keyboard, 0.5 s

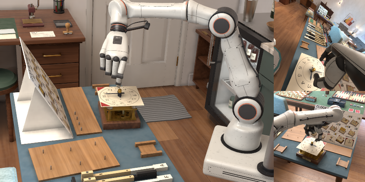R -19 744 1561, 0 100 -5, -6 -5 -100, 37, tips 21 26 166, 22 108 168, 9 62 105, -14 57 93, -30 56 84. Base. Camera 913, 3 45 89, 100 -7 0

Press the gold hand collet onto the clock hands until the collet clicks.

> d21 r67 s40 e2 thumb 1 -1 0
